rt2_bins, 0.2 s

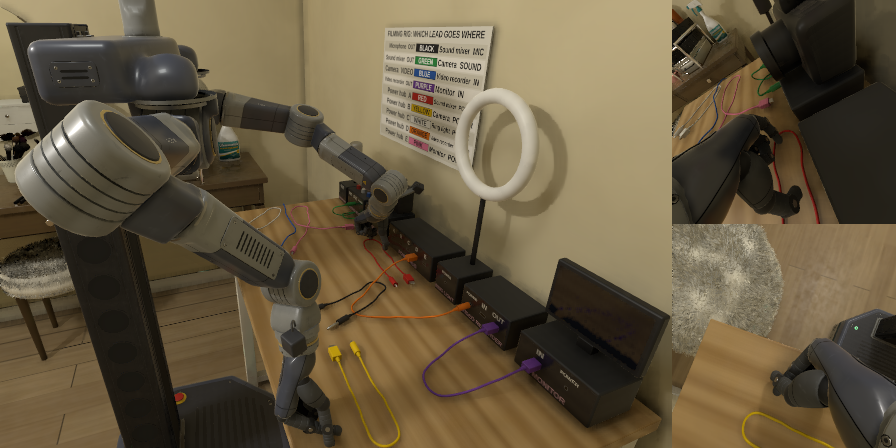R 252 -495 25, 61 -35 -71, -77 -3 -64, 0, tips 30 55 118, 19 39 120, 6 45 63, -10 43 56, -22 42 51. L 549 51 26, 14 -1 -99, 15 -99 4, 43, tips 15 -8 118, 15 -87 119, 6 -44 74, -10 -40 66, -21 -39 59. Base. Camera 131 -900 567, 27 87 -43, 96 -29 0

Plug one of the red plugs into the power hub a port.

0 128 128 128 128 128 128 255 128 128 128 128 128 128 128 128 128 128 128 128 128 128 128 127 128 122 117 126 127 142 128 128 128 128 128 128 128 128 128 128 128 128 128 128 128 128 128 128
